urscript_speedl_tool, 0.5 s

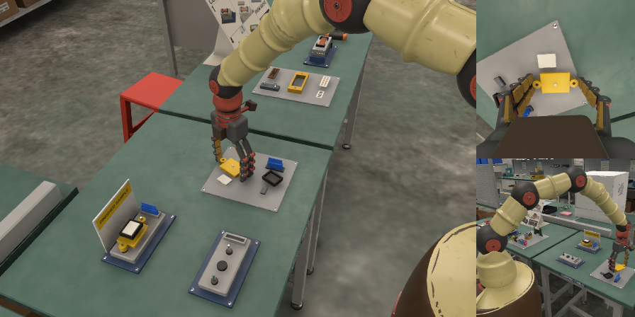R -49 771 823, 0 100 0, -72 0 69, 97. Camera 792, -3 67 74, 100 4 0

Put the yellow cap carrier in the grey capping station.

speedl(in_tool([0.000, 0.000, -0.001, 0.00, 0.00, 0.00]), a=5)
rq_move(87)
